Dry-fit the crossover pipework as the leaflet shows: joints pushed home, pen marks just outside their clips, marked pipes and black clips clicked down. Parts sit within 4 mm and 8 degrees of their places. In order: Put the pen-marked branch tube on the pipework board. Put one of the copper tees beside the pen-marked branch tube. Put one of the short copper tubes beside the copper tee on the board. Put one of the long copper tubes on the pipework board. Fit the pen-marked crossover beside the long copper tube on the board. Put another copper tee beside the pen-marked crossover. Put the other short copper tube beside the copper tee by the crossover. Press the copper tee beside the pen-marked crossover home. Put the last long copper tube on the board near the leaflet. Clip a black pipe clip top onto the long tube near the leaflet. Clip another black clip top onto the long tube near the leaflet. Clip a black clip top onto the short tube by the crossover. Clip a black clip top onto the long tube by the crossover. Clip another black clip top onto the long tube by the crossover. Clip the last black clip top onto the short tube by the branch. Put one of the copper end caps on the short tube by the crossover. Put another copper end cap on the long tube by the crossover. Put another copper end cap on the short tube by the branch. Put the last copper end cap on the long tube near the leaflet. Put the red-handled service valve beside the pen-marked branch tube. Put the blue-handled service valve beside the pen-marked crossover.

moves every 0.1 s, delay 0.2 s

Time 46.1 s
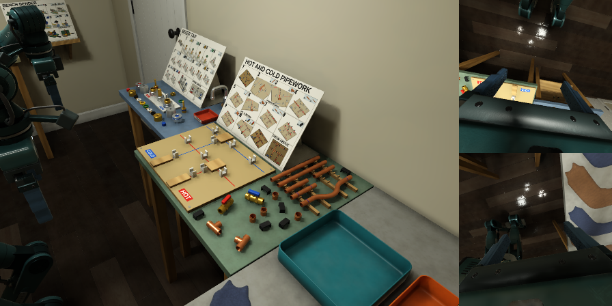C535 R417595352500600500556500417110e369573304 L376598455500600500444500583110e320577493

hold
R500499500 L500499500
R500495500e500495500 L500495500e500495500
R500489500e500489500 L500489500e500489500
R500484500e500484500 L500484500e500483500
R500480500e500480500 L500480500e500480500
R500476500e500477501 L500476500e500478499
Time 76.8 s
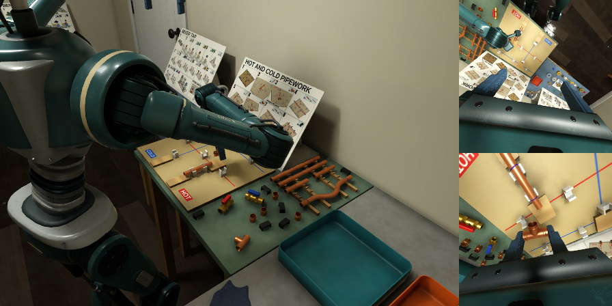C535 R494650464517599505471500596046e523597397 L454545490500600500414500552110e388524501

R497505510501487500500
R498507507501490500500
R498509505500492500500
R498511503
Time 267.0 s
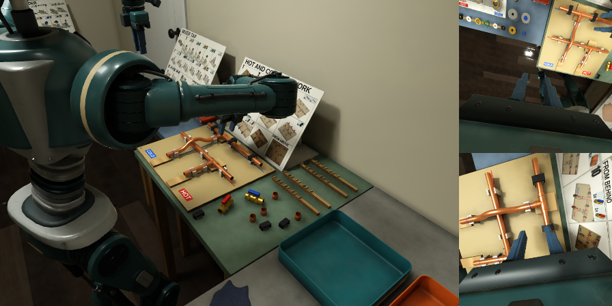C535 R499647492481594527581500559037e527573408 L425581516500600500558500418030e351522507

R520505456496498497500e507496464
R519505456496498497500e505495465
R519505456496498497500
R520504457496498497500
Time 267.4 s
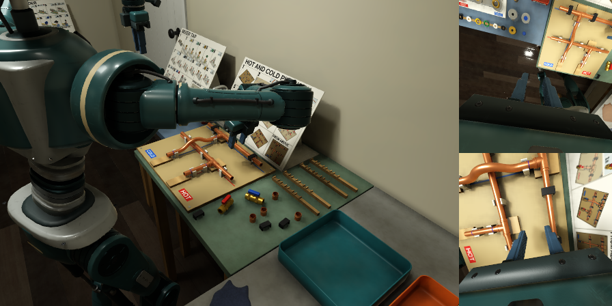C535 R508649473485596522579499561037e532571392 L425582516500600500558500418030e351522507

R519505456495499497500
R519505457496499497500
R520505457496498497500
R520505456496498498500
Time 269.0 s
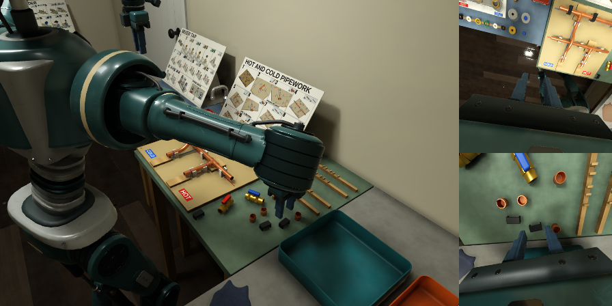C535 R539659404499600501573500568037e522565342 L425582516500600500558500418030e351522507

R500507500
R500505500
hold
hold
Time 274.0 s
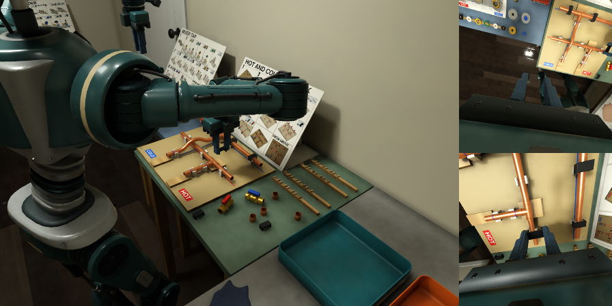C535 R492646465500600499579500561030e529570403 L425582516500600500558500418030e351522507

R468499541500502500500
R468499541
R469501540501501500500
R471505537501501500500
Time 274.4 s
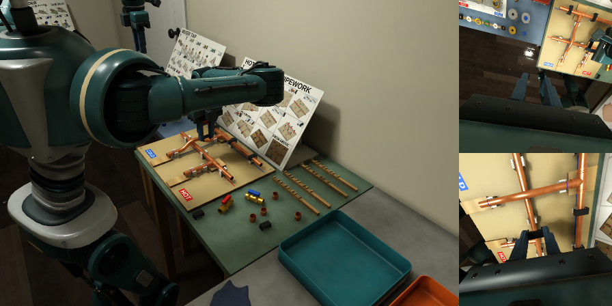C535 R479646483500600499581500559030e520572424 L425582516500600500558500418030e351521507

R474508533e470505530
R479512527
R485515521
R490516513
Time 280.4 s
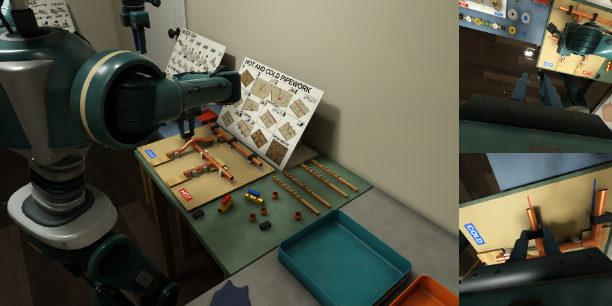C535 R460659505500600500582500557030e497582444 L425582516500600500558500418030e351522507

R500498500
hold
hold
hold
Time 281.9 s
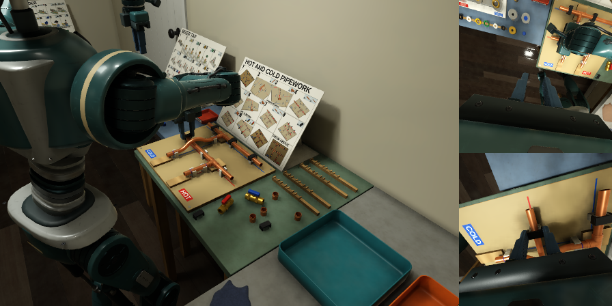C535 R460660505500600500582500557030e497583444 L425581516500600500558500418030e351522507

R500504500
R500505500
R499506500
hold
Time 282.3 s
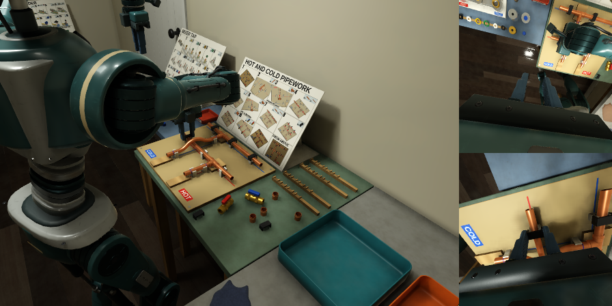C535 R460661505500600500582500557030e497582444 L425581515500600500558500418030e351522507

R499507500
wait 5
R499506500
hold
R499504500
R500502500
R500501500
R500500500
R500499500
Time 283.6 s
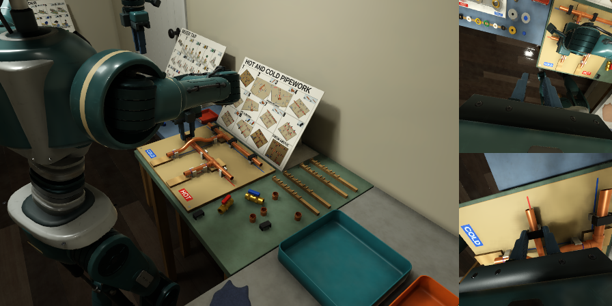C535 R460661505500600500582500557030e497582444 L425582515500600500558500418030e351522507

R500498500
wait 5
R500499500
R500499500500500500515
R500499500500500500507
R500500500
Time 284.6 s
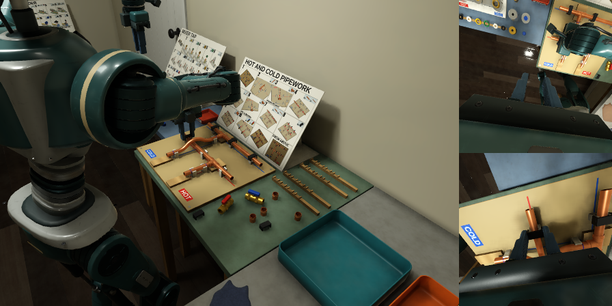C535 R460661505500600500582500557030e497582444 L425581516500600500558500418030e351522507

hold
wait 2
R500499500
R500497500
R500493500
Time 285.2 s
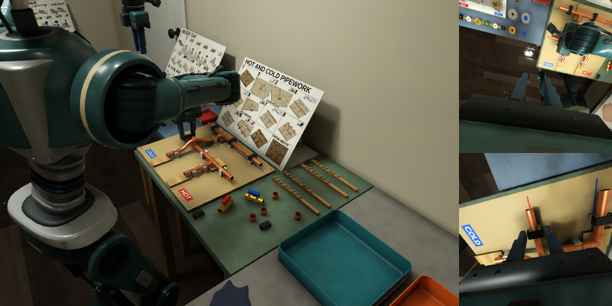C535 R460661505500600500582500557037e497582444 L425582516500600500558500418030e351522507

R500490499
R501487498
R503484495
R507482490
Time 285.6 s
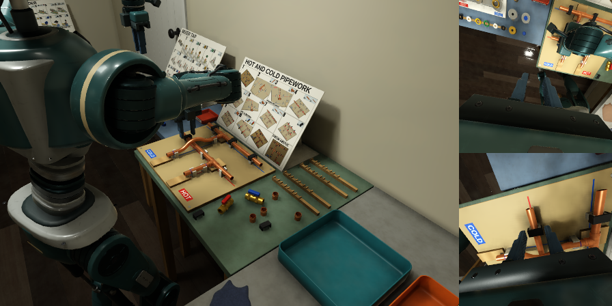C535 R460658505500600500582500557037e498581444 L425582516500600500558500418030e351522507

R510481484
R516483476
R520485469e529487475
R523490463e531488469
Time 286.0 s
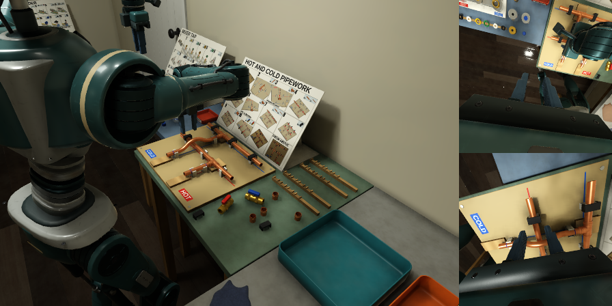C535 R463650501500600500582500557037e504577441 L425582516500600500558500418030e351522507

R525495460e530492466
R526500458e528496463
R526502458e525496461
R526504458499501500500
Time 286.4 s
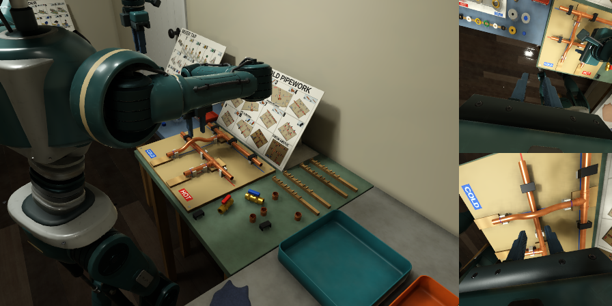C535 R473646486500600501582499557037e517572428 L425582516500600500558500418030e351522507

R524505459
R524506460499501500500
R524506461
R524506461500501500500
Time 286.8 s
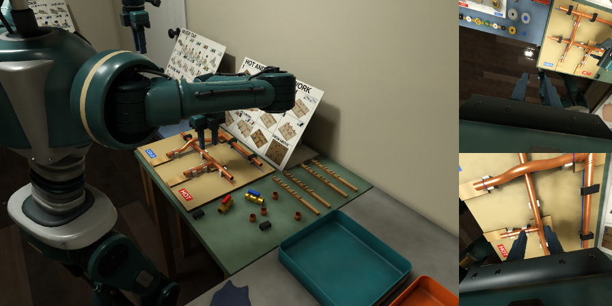C535 R484647468500600500583500556037e527571410 L425582516500600500558500418030e351522507

R524505461500502500500
R525505461e505495454
R524505461499501500500e502494454
R524505462e499495454
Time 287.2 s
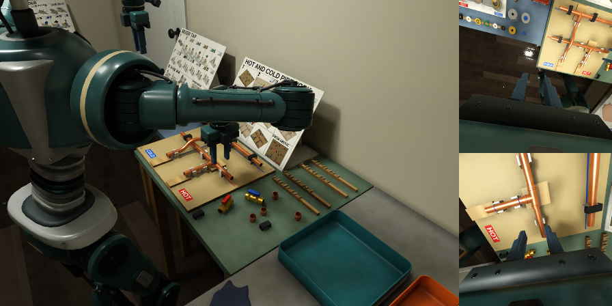C535 R495649451500600500584500555037e532571390 L425582516500600500558500418030e351522507

R524506462500501500500e495496454
R525506462500502500500
R524505461
R524505460
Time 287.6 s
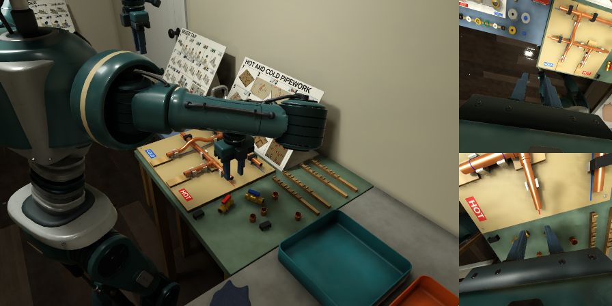C535 R505652434500600500584500553037e532569369 L425582516500600500558500418030e351522507

R524505461500501499500
R524506462500502500500
R523506464499502500500
R519507469
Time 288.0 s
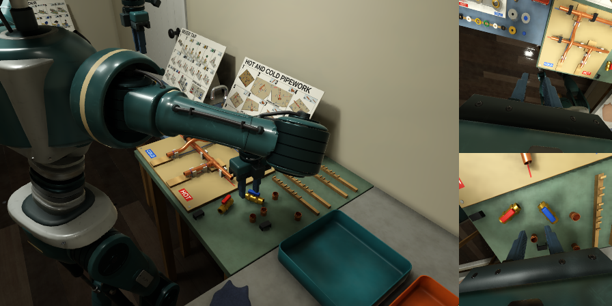C535 R516654417500600500585500552037e526566350 L425582516500600500558500418030e351521507

R515509476
R510511484
R506512491500501500500
R502512496
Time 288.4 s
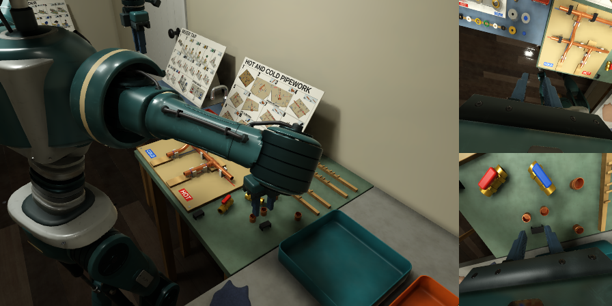C535 R525657403500600500586500550037e520564339 L425582516500600500558500418030e351521507

R501510499
R500507500
R500504500
R500502500
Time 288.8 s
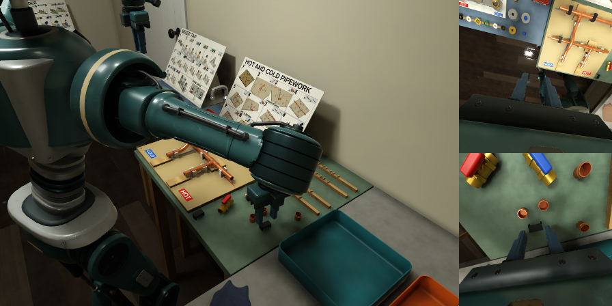C535 R526662401500600500587500550037e520565340 L425582516500600500558500418030e351521507

hold
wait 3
R500501501
R500502501
R500504500
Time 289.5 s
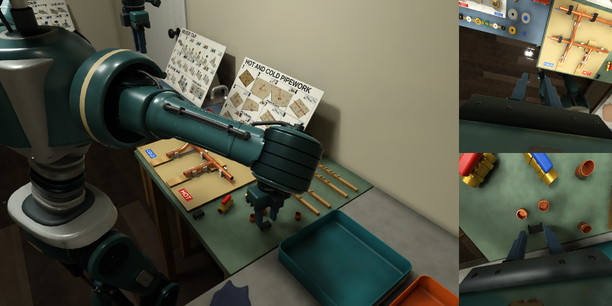C535 R526663401500600500587500550037e521565340 L425582516500600500558500418030e351521507

R500505500
R500506500
R500507500
R500506500
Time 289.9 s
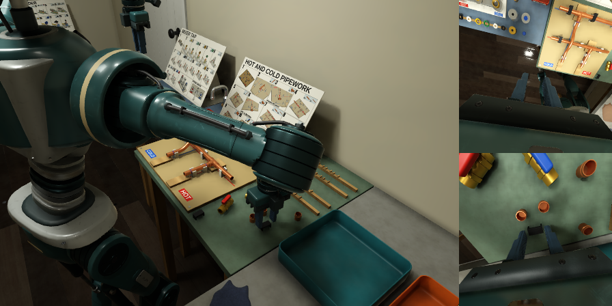C535 R526665401500600500587500550037e521565341 L425582516500600500558500418030e351521507

R500506500
R500504500
R500503501
hold
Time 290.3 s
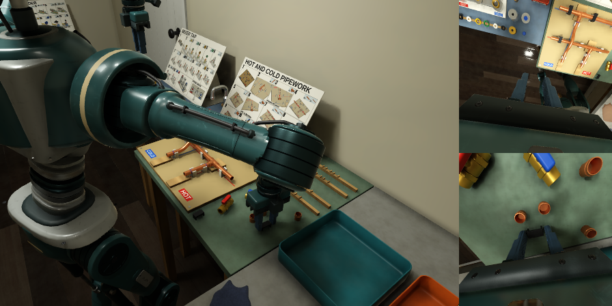C535 R526668401500600500587500550037e522566343 L425582516500600500558500418030e351521507

R499500500500499500500
R499500500500499500463
R500500500
hold
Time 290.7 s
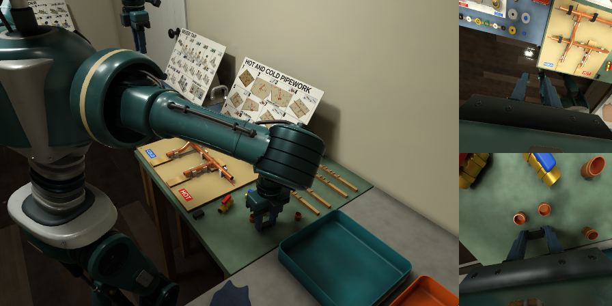C535 R526668401500600500586500550037e523566344 L425582516500600500558500418030e351521507

hold
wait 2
R500499500
R500497500
R500494500
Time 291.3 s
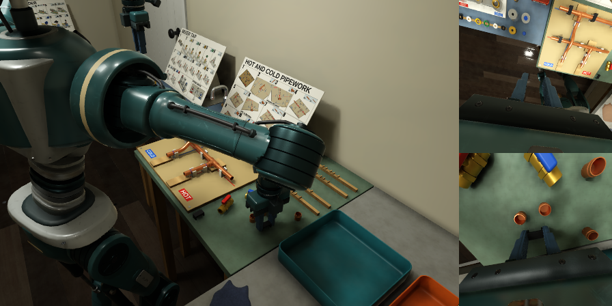C535 R526668401500600500586500551030e523566344 L425582516500600500558500418030e351521507

R500491500
R499487502
R497483505
R495479508
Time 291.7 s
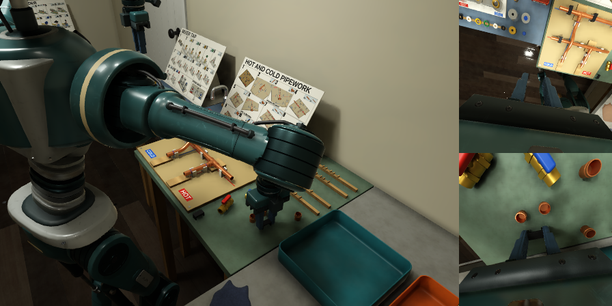C535 R526666401500600500586500550030e522565342 L425582516500600500558500418030e351521507

R493476513
R489477520500499500500
R485480526
R482484533500499500500
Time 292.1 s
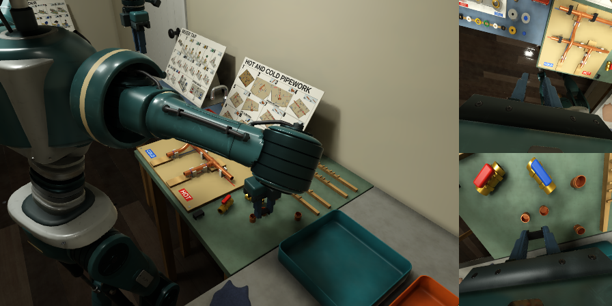C535 R524657405500600500586500550030e521564340 L425582516500600500558500418030e351521507

R479489538500498500500
R476494540e519504542
R474497542500499500500
R474498543500498500500
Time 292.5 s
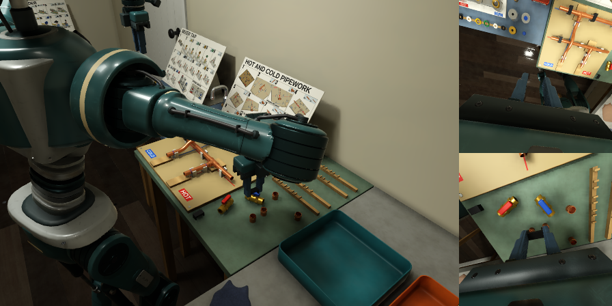C535 R516650418500600500585500552030e526566350 L425582516500600500558500418030e351521507

R473500543
R474500543501499501500
R474499543501499501500e502503552
R474499543500498500500e498502554
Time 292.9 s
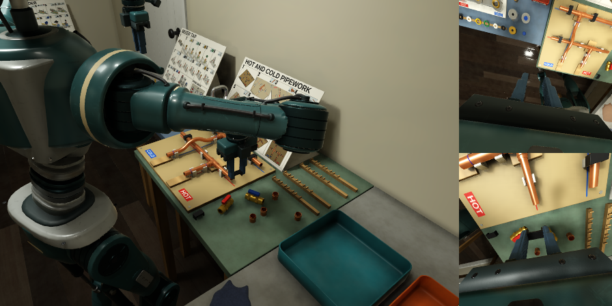C535 R505649437500600499584500554030e532568373 L425582516500600500558500418030e351521507

R474499544e494503554
R474501543501499500500
R475502542501499500500
R476503539
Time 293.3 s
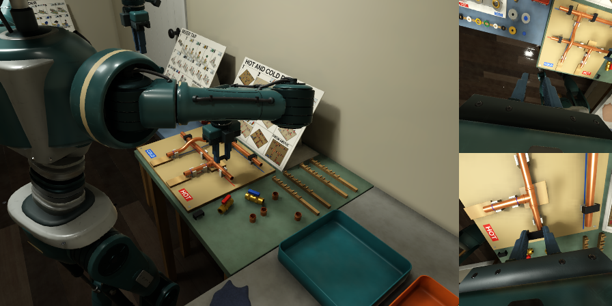C535 R493649456500600499583500556030e531570396 L425582516500600500558500418030e351522507

R478504536500499500500
R482506530
R486508523
R491510515
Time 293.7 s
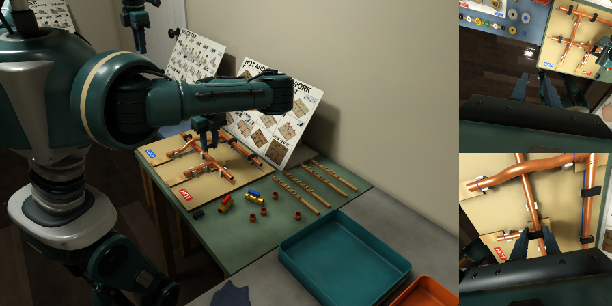C535 R483650473500600499582500557030e524573415 L425582516500600500558500418030e351522507

R494511509
R497511504e496503505
R500509501e498501502
R500506500
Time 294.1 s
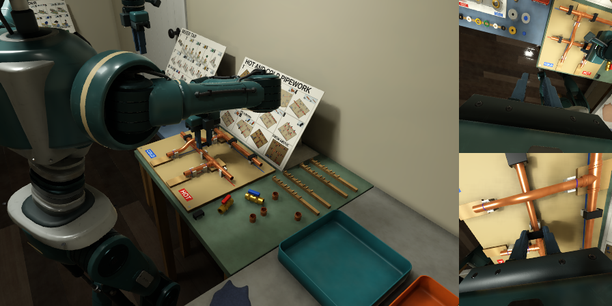C535 R478654480500600499582500557030e520577423 L425582516500600500558500418030e351522507

R500504500
hold
hold
hold
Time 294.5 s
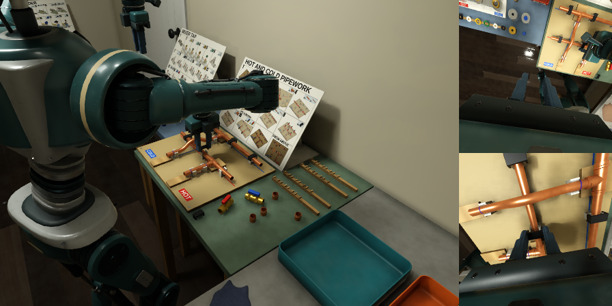C535 R478657481500600500582500557030e519577424 L425582516500600500558500418030e351522507

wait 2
R500501500
hold
R500502499
R500502499
R500503499
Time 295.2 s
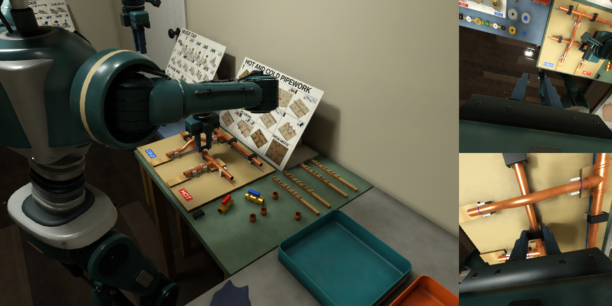C535 R478657481500600500582500557030e519577424 L425582516500600500558500418030e351522507

R500503499
R500504500
R500505500
R500505500
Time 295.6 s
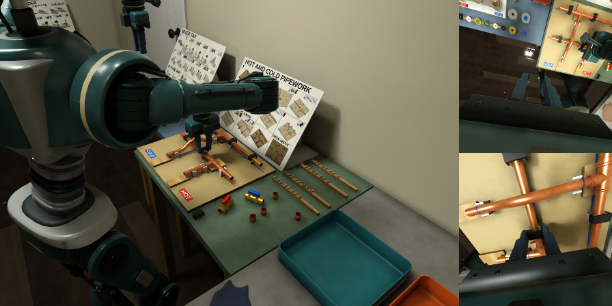C535 R478659480500600500582500557030e519578423 L425582516500600500558500418030e351522507

R500504500
R500504500
R500504500
R500504500
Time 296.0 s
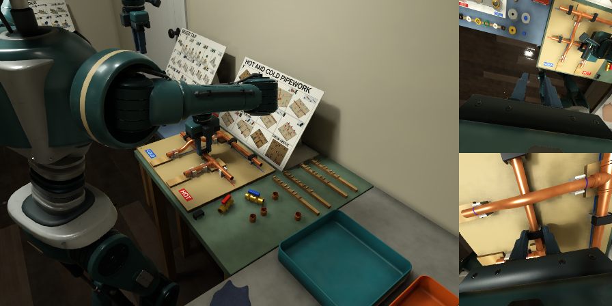C535 R478661480500600500582500557030e518579424 L425582516500600500558500418030e351522507

R500504500
R500506500
hold
R500507500
R500508500
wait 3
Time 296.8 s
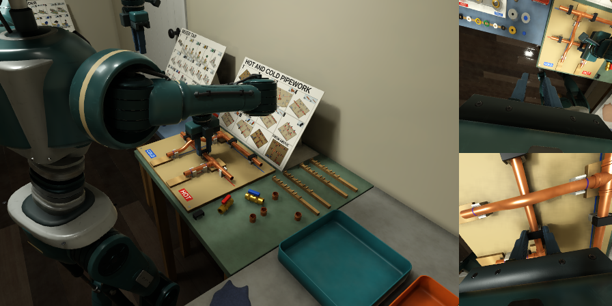C535 R478661480500600500582500557030e518580424 L425581515500600500558500418030e351522507

hold
hold
R500507500
hold
R500505500
R500504500
R500502500
R500500500
hold
R500499500
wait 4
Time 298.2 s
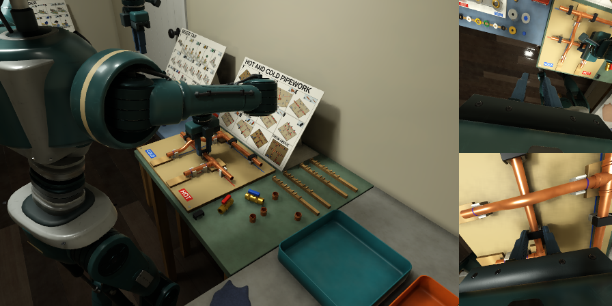C535 R478661480500600500582500557030e518580424 L425581516500600500558500418030e351522507

hold
hold
R500500500500500500514
R500500500500500500507
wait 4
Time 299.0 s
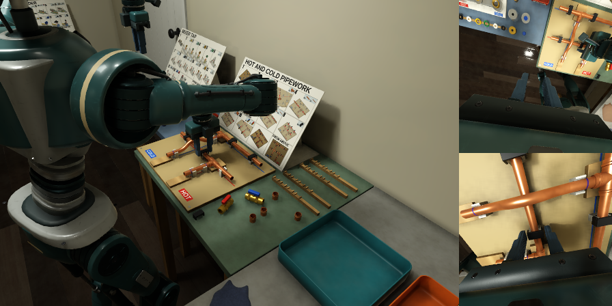C535 R478661480500600500582500557037e518580424 L425581516500600500558500418030e351522507

R500499500
R500497500
R500493500
R500490499
R501488495499500499500
R501486490497500498500
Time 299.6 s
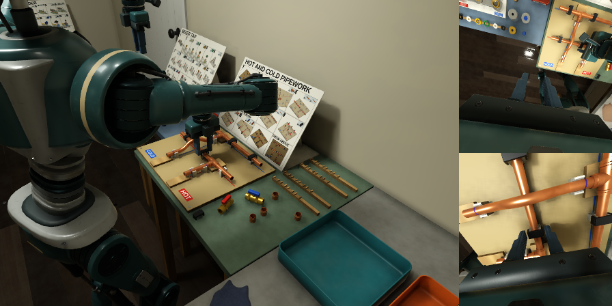C535 R478660480500600500582500557037e519579424 L425582516500600500558500418030e351522507

R500485482494500496500
R501486473492499494500e503487499
R501490463490499493500e504488497
R501493455489498493500e504492495
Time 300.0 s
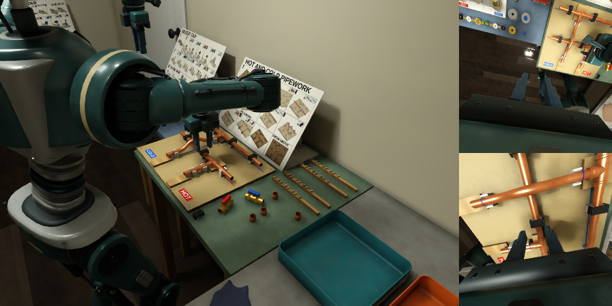C535 R478654476504600495582500557037e520575423 L425582516500600500558500418030e351522507

R501498451489498493500e505496492
R502501449490498493500e506499490
R502505448491498494500e506502488
R501508449493498495500e506504487
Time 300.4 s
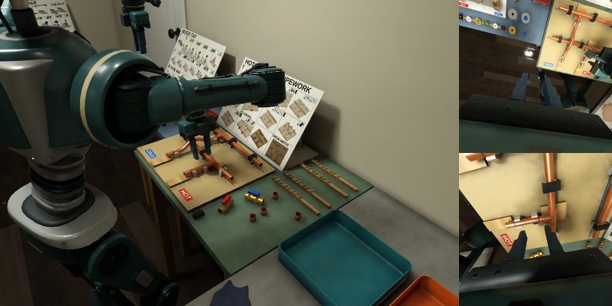C535 R479650458514597481580500559037e522571420 L425581516500600500558500418030e351521507

R500509451494498495500
R500509454494498496500
R499509461495499497500
R498510466496499497500
